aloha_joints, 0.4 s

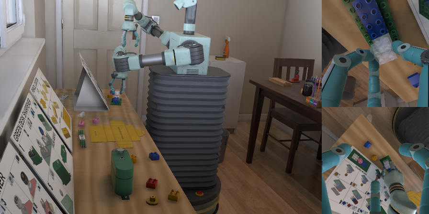R joints 118 69 -81 121 -124 150 64, 334 -353 327, 0 1 -100, -38 92 1, 83, tips 0 -50 147, 43 24 147, -43 25 147. L joints 78 -7 -88 91 -140 114 57, 389 -140 58, 0 0 -100, 100 -4 0, 19, tips 0 36 147, 6 -5 145, -5 -6 147. Torso joints 253. Base. Camera 526 1922 598, -18 -94 -29, -98 17 7
[1.355, -0.120, -1.540, 1.581, -2.438, 1.984, 0.997, 0.13, 0.000, 0.036, 0.147, 0.006, -0.005, 0.145, -0.005, -0.006, 0.147, 2.059, 1.211, -1.420, 2.104, -2.160, 2.622, 1.110, 0.59, 0.000, -0.050, 0.147, 0.043, 0.024, 0.147, -0.043, 0.025, 0.147, 0.253, 0.000, 0.000, 0.000]

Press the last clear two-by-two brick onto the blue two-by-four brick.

[1.349, -0.117, -1.544, 1.582, -2.444, 1.973, 0.995, 0.03, 0.000, 0.021, 0.142, -0.006, 0.004, 0.137, 0.005, 0.004, 0.139, 2.059, 1.212, -1.420, 2.104, -2.160, 2.621, 1.109, 0.59, 0.000, -0.050, 0.147, 0.043, 0.025, 0.147, -0.043, 0.024, 0.147, 0.253, 0.000, 0.000, 0.000]
